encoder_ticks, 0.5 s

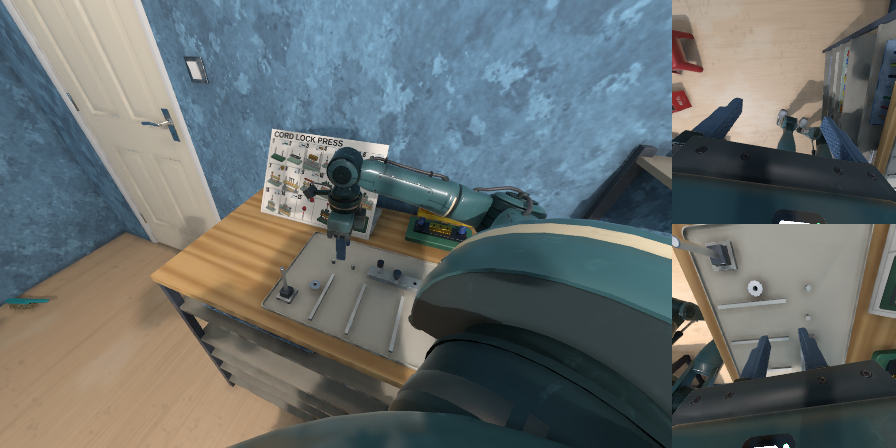R joints 39 67 -35 112 75 -102 1, 400 -358 948, 0 0 -100, 55 -84 0, 40. L joints 97 75 -79 129 94 -99 64, 365 301 1076, 17 3 -98, 17 -99 0, 110. Torso joints 417. Base. Head -42 38. Camera 93 -58 1357, 58 -53 -62, -67 -74 0
2487,2806,1652,3323,2901,885,2064,40,3157,2900,1152,3512,3119,923,2770,110,417,0,0,2048,1570,2482

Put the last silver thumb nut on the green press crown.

2513,2664,1568,3271,2795,890,2029,40,3157,2900,1152,3512,3119,924,2770,110,417,0,0,2048,1571,2482
